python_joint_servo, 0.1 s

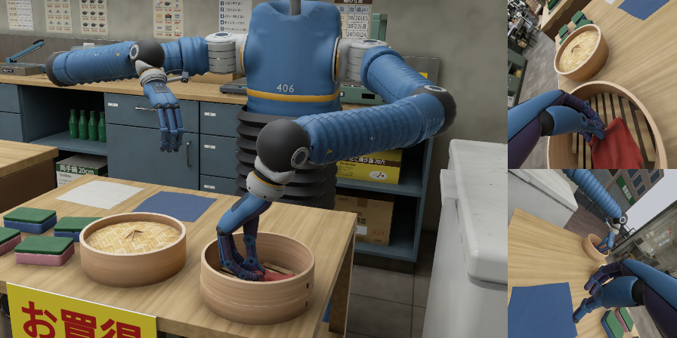R joints 86 57 -73 125 72 -61 25, 639 -152 912, 6 6 -100, 71 70 9, 39, tips 15 14 144, 23 69 142, 6 68 142, -10 69 138. L joints 90 25 -82 58 96 -75 -44, 946 174 793, -7 27 -96, -26 92 28, 0, tips 15 -36 143, 23 -48 142, 6 -49 142, -10 -43 138. Torso joints 257. Camera 1719 409 1229, -91 -29 -30, -31 95 3
right.servo_j([1.493, 0.999, -1.269, 2.189, 1.260, -1.062, 0.441])
right.gripper.move(0.039)
right.move_thumb(0.015, 0.014, 0.144)
right.move_index(0.023, 0.069, 0.142)
right.move_middle(0.006, 0.068, 0.142)
right.move_ring(-0.010, 0.069, 0.138)
left.servo_j([1.563, 0.443, -1.428, 1.011, 1.673, -1.307, -0.770])
left.gripper.move(0.000)
left.move_thumb(0.015, -0.036, 0.143)
left.move_index(0.023, -0.048, 0.142)
left.move_middle(0.006, -0.049, 0.142)
left.move_ring(-0.010, -0.043, 0.138)
torso.move(0.257)

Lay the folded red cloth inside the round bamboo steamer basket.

right.move_index(0.023, 0.068, 0.142)
right.move_middle(0.006, 0.069, 0.142)
right.move_ring(-0.010, 0.070, 0.138)
left.servo_j([1.524, 0.468, -1.378, 1.034, 1.742, -1.214, -0.820])
left.move_thumb(0.016, -0.047, 0.142)
left.move_index(0.021, -0.042, 0.139)
left.move_middle(0.006, -0.045, 0.141)
